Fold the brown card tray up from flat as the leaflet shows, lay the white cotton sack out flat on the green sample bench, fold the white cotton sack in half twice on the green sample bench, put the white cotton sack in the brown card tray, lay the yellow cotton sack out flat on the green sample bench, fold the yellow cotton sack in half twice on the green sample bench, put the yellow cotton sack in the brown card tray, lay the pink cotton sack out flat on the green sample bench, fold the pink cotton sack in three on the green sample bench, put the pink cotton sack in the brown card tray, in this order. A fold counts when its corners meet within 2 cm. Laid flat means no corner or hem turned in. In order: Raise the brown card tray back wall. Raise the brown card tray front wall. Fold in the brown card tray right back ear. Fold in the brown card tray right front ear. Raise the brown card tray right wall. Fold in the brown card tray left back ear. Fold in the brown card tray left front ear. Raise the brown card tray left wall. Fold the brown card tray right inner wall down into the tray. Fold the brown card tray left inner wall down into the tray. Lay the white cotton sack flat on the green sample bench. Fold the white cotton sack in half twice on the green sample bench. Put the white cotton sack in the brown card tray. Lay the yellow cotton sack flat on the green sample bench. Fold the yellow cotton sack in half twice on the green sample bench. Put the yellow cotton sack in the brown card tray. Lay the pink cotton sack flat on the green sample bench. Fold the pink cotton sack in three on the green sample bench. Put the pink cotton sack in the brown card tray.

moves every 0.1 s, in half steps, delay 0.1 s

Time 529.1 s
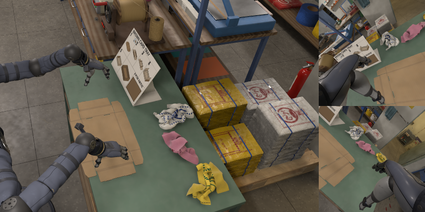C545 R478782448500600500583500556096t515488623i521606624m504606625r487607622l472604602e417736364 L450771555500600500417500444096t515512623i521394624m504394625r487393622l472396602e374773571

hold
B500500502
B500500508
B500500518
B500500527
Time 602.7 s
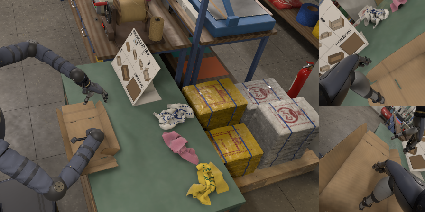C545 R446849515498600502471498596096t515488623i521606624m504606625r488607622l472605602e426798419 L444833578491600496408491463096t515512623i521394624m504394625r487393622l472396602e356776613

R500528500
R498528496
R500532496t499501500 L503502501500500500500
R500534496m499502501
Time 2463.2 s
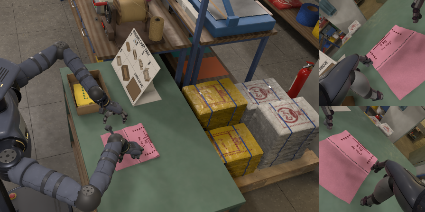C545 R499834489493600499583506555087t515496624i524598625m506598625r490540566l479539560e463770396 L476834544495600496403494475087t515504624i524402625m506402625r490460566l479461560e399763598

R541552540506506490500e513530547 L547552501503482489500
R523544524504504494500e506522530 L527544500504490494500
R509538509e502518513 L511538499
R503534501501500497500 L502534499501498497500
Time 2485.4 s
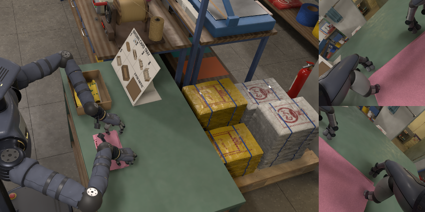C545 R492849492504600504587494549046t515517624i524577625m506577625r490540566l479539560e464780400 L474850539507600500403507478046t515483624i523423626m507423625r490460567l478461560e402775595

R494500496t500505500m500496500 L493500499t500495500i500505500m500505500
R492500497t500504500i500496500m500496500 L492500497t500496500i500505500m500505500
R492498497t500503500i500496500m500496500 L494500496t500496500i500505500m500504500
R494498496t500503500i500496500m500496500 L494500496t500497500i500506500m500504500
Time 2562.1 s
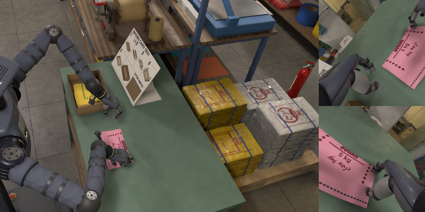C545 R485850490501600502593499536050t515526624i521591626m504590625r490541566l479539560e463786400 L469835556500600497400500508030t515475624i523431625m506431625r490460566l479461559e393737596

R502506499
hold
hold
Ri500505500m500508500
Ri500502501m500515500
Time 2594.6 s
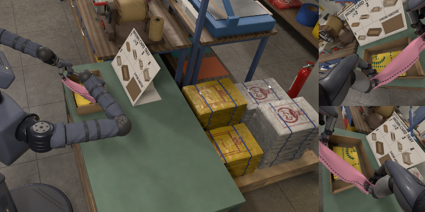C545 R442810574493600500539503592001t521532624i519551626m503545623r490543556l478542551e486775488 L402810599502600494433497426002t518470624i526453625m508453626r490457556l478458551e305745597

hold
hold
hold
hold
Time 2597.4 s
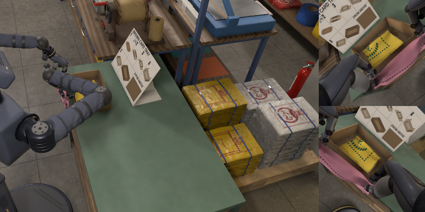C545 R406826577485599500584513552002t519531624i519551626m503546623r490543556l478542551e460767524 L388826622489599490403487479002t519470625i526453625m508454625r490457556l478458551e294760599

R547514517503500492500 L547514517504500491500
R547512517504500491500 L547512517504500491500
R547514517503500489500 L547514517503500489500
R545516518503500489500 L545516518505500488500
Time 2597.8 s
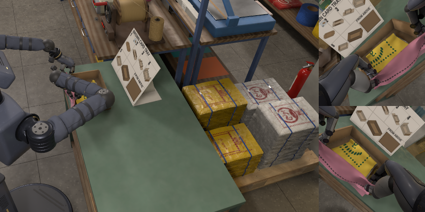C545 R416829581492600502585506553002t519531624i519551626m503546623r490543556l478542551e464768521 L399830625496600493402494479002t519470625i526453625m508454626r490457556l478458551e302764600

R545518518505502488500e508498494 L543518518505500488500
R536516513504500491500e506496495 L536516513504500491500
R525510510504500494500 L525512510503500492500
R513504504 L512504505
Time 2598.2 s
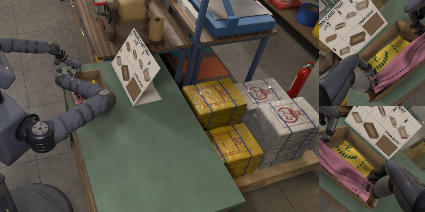C545 R425833585499600505585498553002t519531624i519551626m503546624r490543556l478542551e465768519 L408833629503600496402502479002t519470625i526453625m508453626r490457556l478458551e309768601

hold
hold
hold
hold
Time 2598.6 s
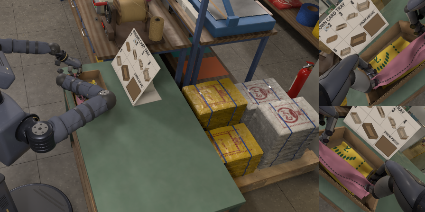C545 R426833585500600506585497553002t519531624i519551626m503546624r490543556l478542551e466768519 L408833629504600496402504479002t519470625i526453625m508453626r490457556l478458551e309769601

hold
R505502502 L506502504
R513504504501500497500 L512504505502500499500
R522508507 L522508507e522500500
R527510509 L528510511501500497500
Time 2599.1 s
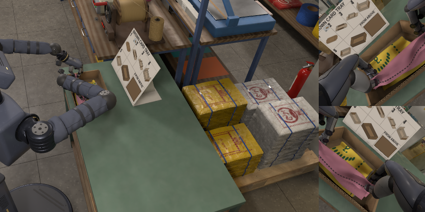C545 R428834586501600506585496553002t519531624i519551626m503546624r490543556l478542551e466768519 L410834630505600497402504479002t519470625i526453625m508453626r490457556l478458551e311770601

R530512510502500499500 L529510512
R528514511 L528514511
R526514511 L527514509
R525516510 L525514510
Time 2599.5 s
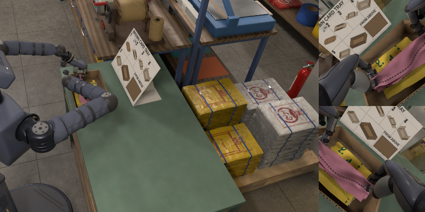C545 R434837588502600507585495553002t519531624i519551626m503546624r490543556l478542551e468770517 L417837632506600497402505479002t519470625i526453625m508453626r490457556l478458551e318772601

R524514508499500503500 L521514510499500503500
R521512505496500506500 L517514507498500505500
R513510504496500506500 L514510506498500505500
R508508503498500505500 L511506503498500505500
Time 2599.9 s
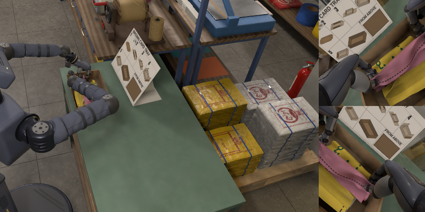C545 R439840590499600505585498553002t519531624i519551626m503546624r490543556l478542551e469771515 L421840634503600495402502479002t519470625i526453625m508453626r490457556l478458551e325775600

hold
L500500500
hold
hold
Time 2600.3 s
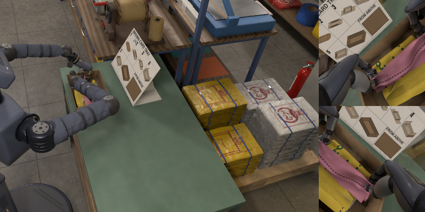C545 R439841590497600504585500553002t519531624i519551626m503546624r490543556l478542551e470772515 L422841634501600495402500479002t519470625i526453625m508453626r490457556l478458551e328776599

R495488498 L495488498
R491472496 L489472497
R486454494e501470502 L486454494499500503500
R485444492499500503500 L484442495
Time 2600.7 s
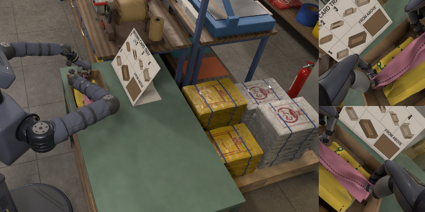C545 R438837590497600504585500553002t519531624i519551626m503546624r490543556l478542551e470771515 L420837634501600495402500479002t519470625i526453625m508453626r490457556l478458551e326774600

R494442496498500505500 L494442496497500504500e495462503
R508448503496500506500 L508448503498500505500
R531462511 L532462510
R550476519 L549476518499500503500
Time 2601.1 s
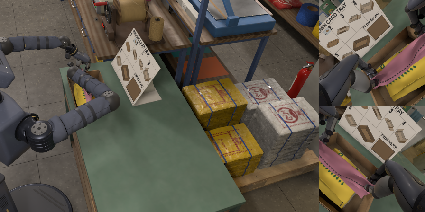C545 R438825590494600503585504553002t519531624i519551626m503546624r490543556l478542551e471764514 L420825634498600494402497479002t519470625i526453625m508454626r490457556l478458551e325766600

R558482522499500503500 L557482523
R558484522 L557484525499500503500
R547486517 L548486518
R532490510 L532490510
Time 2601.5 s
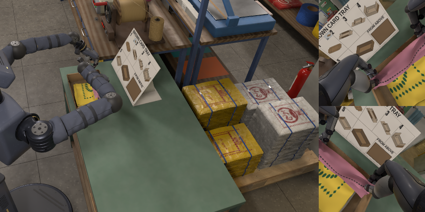C545 R450821594493600502585505553002t519531624i519551626m503546624r490543556l478542551e473763510 L432821638496600493402495480002t519470625i526453625m508454626r490457556l478458551e342767595

R516494505 L514494506
hold
L499500503
R498500501
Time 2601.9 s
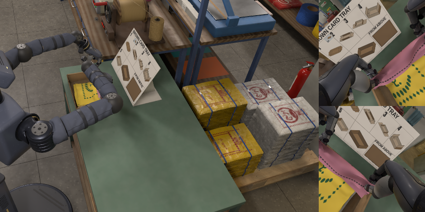C545 R453820595493600503585505553002t519531624i519551626m503546624r490543556l478542551e474762509 L435820639496600493402495479002t519470625i526453625m508454626r490457556l478458551e351768591

hold
hold
hold
hold
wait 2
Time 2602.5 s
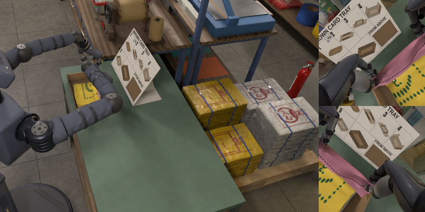C545 R453820595493600503585505553002t519531624i519551626m503546624r490543556l478542551e474762510 L435820640496600493402495479002t519470625i526453625m508454626r490457556l478458551e351768591

hold
R502508499501500497500 L500508500501500497500
R503518501504500494500 L501520502503500492500
R503530501505500488500e497508504 L504532503504500487500
R503540501507500483500e495512507 L505538502507500483500
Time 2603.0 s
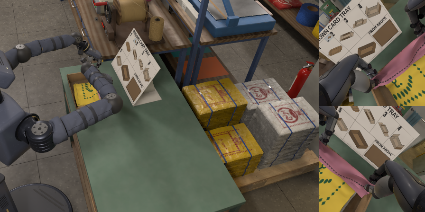C545 R454823596496600504585501553002t519531624i519551626m503546624r490543556l478542551e474763510 L436823640500600495402499479002t519470625i526453625m508454626r490457556l478458551e350769592

R503540501507500483500e492514511 L502540499507500483500
R500538500504500487500 L497536499504500487500e467520510
R494534496504500491500 L492534497504500491500
R487530493504500494500 L488530495504500494500
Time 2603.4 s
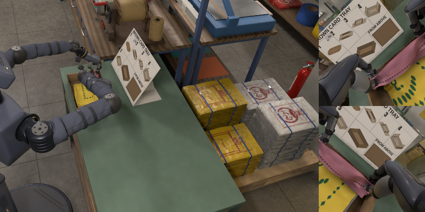C545 R454831596507599508584489553002t519531624i519551626m503546624r490543556l478542551e472766512 L437831640511599499403510479002t519470625i526453625m508454626r490457556l478458551e342775595

R477522489 L477524489
R469512487498502501500 L467512488498500501500
R463508485498502505500 L461508486497500504500
R459508485498500505500 L461506484496500506500
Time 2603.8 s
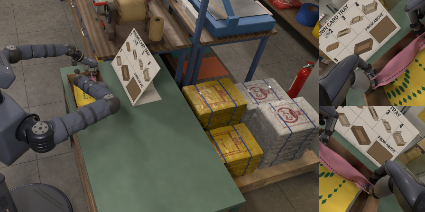C545 R449836594508599509584488552002t519531624i519551626m503546624r490543556l478542551e471769514 L431836638512599499403512479002t519470625i526453625m508454626r490457556l478458551e334777598

R461508484496500509500 L461508486496500509500
R463508485495500512500 L464508487497500511500
R471510488497500511500 L469510489497500511500e482488505
R477510489497500508500e497504504 L475510490496500509500e490488503
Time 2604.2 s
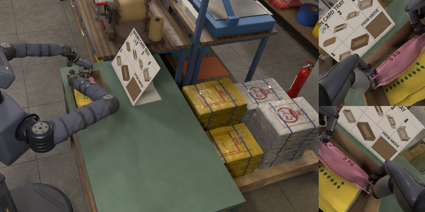C545 R440838591501600506585496553002t519531624i519551626m503546624r490543556l478542551e470771515 L423838635505600497402505479002t519470625i526453625m508454625r490457556l478458551e327775600

R485508492496500506500 L483506493496502506500
R489504497 L490504494497502504500
R495504498499500503500
hold
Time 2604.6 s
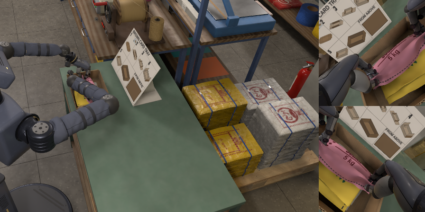C545 R437839589498600505585500553002t519531624i519551626m503546624r490543556l478542551e469772515 L419839633501600495402500480002t519470625i526453625m508454625r490457556l478458551e325773600

L500500500
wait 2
Rt498522492m502494496 Li494509496m497510494
Rt497510497i503495498m503505500r500499502l500499501 Lt497487497i498499500m499497499r500501502l500501501
Rt496486501i504519503m503525504r500498507l501499503 Lt496512501i501475504m500472503r500502507l501501503
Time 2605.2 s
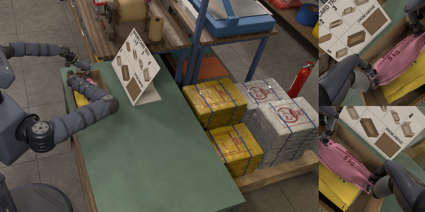C545 R437839589497600505585500553002t519531624i519551626m503546624r490543556l478542551e470772515 L419839633501600495402500480002t519470625i525452625m507454625r490457556l478458551e325773600

Rt496470500i504541500m502543502r500498506l501498507 Lt496529500i502461502m501457501r500502506l501503506
Rt497466500i501538499m502536500l500499505 Lt498535499i499459498m499463499l501502507
Rt499479499i500523498m501525498r500500502 Lt499522499i498477497m498476497r500500502
Ri500509498r500500502l500500502 Lt500508499i498489498r500500502
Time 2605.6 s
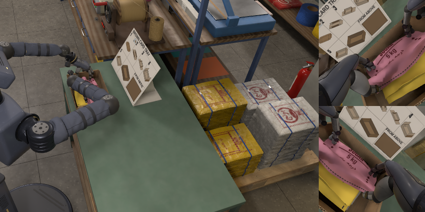C545 R437839589497600505585500553064t516507625i524585627m506585627r490540562l479540557e470772515 L419839633501600495402500480063t515493625i525416628m508415627r490460562l479461557e325773600

Rm500504499r500500502 Lm500496500r500500502l500500501
Rr500500502 Li500499500r500500502
Rt500501500r500500502l500500501 Lr500500502
R499500498
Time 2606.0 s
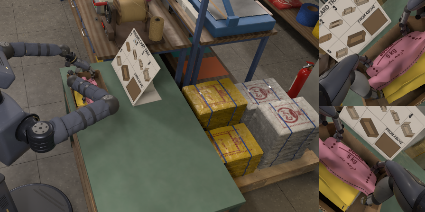C545 R437839589497600505585500553081t515499624i524594625m506594625r490540565l478540559e470772515 L419839633501600495402500480080t515501624i524406626m507405626r490460565l479461559e325773600

hold
R497500499 L497500499
R497498499 L496498497
R495498498 L495498498
hold
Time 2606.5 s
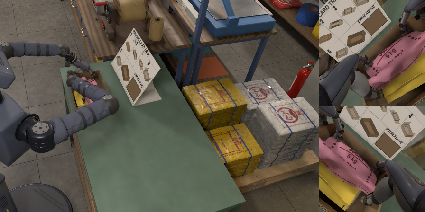C545 R436839589497600505585500553080t515499624i524594625m506594625r490540566l478540559e470772515 L419839633501600495402500480080t515501624i524406626m507405626r490460566l479461559e324773600

R496500497 L496500500
R496500497 L495498498
R495498498 L495498498
R495498498 L496498497
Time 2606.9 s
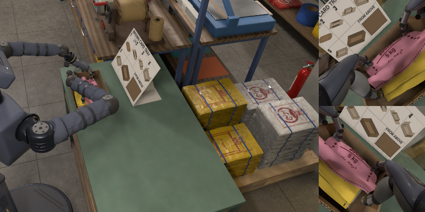C545 R436839589497600505585500553080t515499624i524594625m506594625r490540566l478540559e469772515 L418839633501600495402500480080t515501624i524406626m507405626r490460566l479461559e323773600

R495498498 L496500497
L496500497
R497500499
hold
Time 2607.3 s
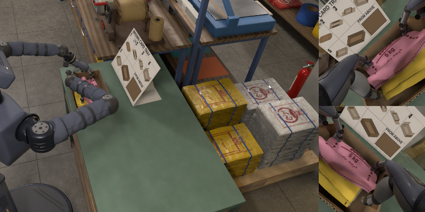C545 R435839588497600505585500553080t515499624i524594625m506594625r490540566l478540559e469772516 L417839632501600495402500480080t515501624i524406626m507405626r490460566l479461559e322773600

hold
hold
R500486500 L498486501
R502470499 L498470501499500503500
R504454498499498503500 L501452502
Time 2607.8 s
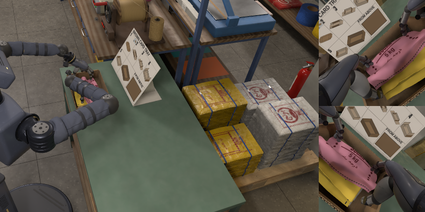C545 R435838588497600505585500553080t515499624i524594625m506594625r490540566l478540559e469771516 L417838632501600495402500480080t515501624i524406626m507405626r490460566l479461559e322772600

R506444495496498506500 L503442505498502505500
R517440489495494507500e519464477 L505442518498506510500e509484500
R525448483494492510500e527468466 L507448528497508513500e546476490
R525460483496492509500e526476467 L509460527497508511500e553476489
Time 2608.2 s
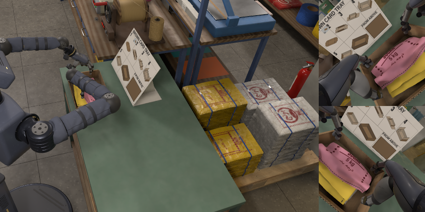C545 R436827587494600502584504555080t515499624i524594625m506594625r490540566l478540559e472766512 L417827635497600494402496481080t515501624i524406626m507405626r490460566l479461559e324768600

R520472487496494506500 L508468521499508507500
R509484495497496504500 L503486510
R500494500
hold
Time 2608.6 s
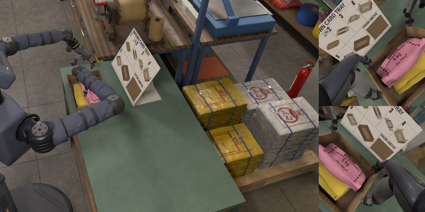C545 R440820584488599499581510558080t515499624i524594625m506594625r490540566l478540559e476762507 L418820639491599493401490487080t515501624i524406626m507405626r490460566l479461559e332765599

hold
R498502501501500502500t500505500i500495500m500495500 L500500496498498501500t500495500i500503500m500504500
R495502503502498504500t500506500i500494500 L498502492496498502500i500504500m500505500
R488504508502498504500i500494500m500494500 L494504488496498500500t500495500i500504500m500505500
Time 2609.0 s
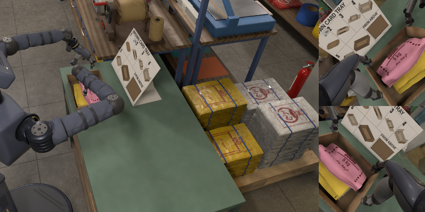C545 R440820585488599499580510558078t515500624i524593625m506593625r490540566l478540559e476762507 L418820639491599492402490486079t515500624i524407626m507406626r490460566l479461559e332765599

R486504512503498505500t500505500i500494500m500495500 L492506484494496501500t500495500i500504500m500505500
R484506513504496507500t500505500i500494500m500495500 L490506485494494501500t500495500i500504500m500505500
R485506510505496506500t500505500i500494500m500495500 L494506483494494501500t500495500i500504500m500505500
R487506509505498504500t500505500i500495500m500495500 L495504482494496501500t500495500i500504500m500505500
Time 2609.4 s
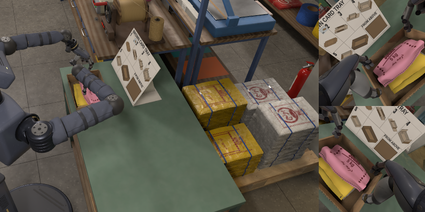C545 R437821587484599501579512560063t515507624i524585625m506586625r490540566l478540559e476764508 L417821635490599488402488484066t515493624i524412626m507413626r490460566l479461559e330765599

R485506510503498505500t500505500i500495500m500495500 L494504483494496501500t500495500i500504500m500505500
R486506512503496505500t500504500i500495500m500495500 L492506484492496502500t500495500i500505500m500505500
R486506512504496507500t500504500i500495500m500496500 L492506484492496502500t500496500i500505500m500505500
R485506510505498506500t500504500i500495500m500495500 L494506483494496501500t500496500i500505500m500506500
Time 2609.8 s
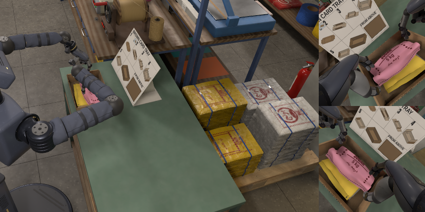C545 R434823589480598503577514563051t515513624i524578625m506580625r490540566l478540559e475766509 L415823632490598483403487481054t515488624i524417626m507419626r490460566l479461559e327765600

R487506509505498504500t500504500i500495500m500496500 L494506483494496501500t500496500i500505500m500506500
R488504508503498505500t500504500i500496500m500496500 L495504487494496501500t500496500i500505500m500506500
R492502506502498504500t500504500i500496500m500496500 L497502490t500496500i500506500m500506500
Rt500504500i500496500m500496500 Lt500496500i500506500m500506500
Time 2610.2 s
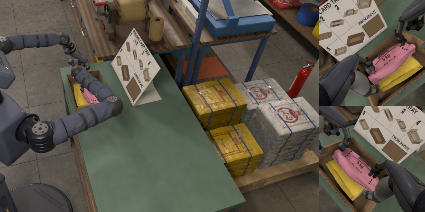C545 R431824592476597505575515564041t515518624i524572625m506575625r490540566l478540559e474768509 L414824628490597478403485479043t515483624i524424626m506427626r490460566l479461559e325765600

R498500501t500504500i500496500m500496500 L499500498t500496500i500506500m500506500
Rt500504500i500496500m500496500 Lt500496500i500506500m500506500
Rt500504500i500496500m500496500 Lt500496500i500506500m500506500
Rt500504500i500496500m500496500 Lt500496500i500506500m500506500
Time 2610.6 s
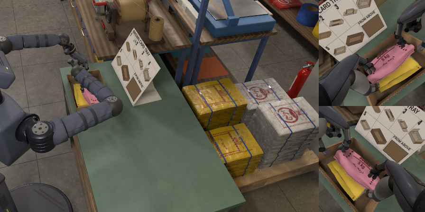C545 R430824592475597506575515565031t515522624i524567625m506570625r490540566l478540559e474768510 L414824627490597477404485479031t515478624i524431626m506434626r490460566l479461559e324765600

R499504498t500504500i500496500m500496500 L497504499t500496500i500506500m500506500
R496512497t500504500i500496500m500496500 L495512498t500495500i500506500m500506500
R491524496501500502500t500505500i500495500m500496500 L491524496498498501500t500495500i500506500m500506500
R487534496499500503500t500505500i500495500m500496500e495512507 L488534495t500495500i500506500m500506500e490510503
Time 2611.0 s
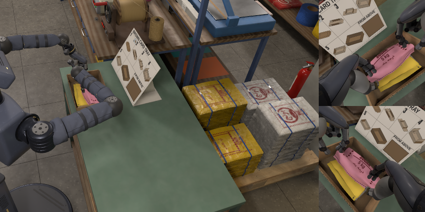C545 R430825592475597506575515565021t515527624i524562625m506565625r490540566l478540559e474769510 L413825627490597478404485478018t515473624i524439626m506442626r490460566l479461559e324766600

R484540495t499505500i500495500m500496500 L486542494499500503500t500495500i500506500m500506500e489510501
R484542495t499505500i500495500m500496500 L484542495t499495500i500507499m500504499e489512501
R487540493t500505500i500495500m500496500 L487538496t499495500
R495532496501500502500t500505500i500495500m500496500 L494532496t500495500
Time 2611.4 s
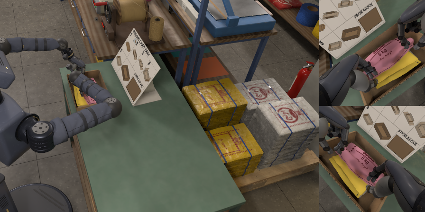C545 R426834591474596505574516565010t515533624i524556625m506560625r490540566l478540559e473772511 L410833626488597477404483478005t515467624i524447626m506449626r490460566l479461559e322768601

R500526500t500505500i500496500m500496500 L502526499t500495500i500501500
R505522502t500505500m500496500 L505522502t500494500
R508518503t500505500m500496500 L508518503t500495500
R511516503t500505500i500496499m500495500 L509516504t500496499i499502500m500502500
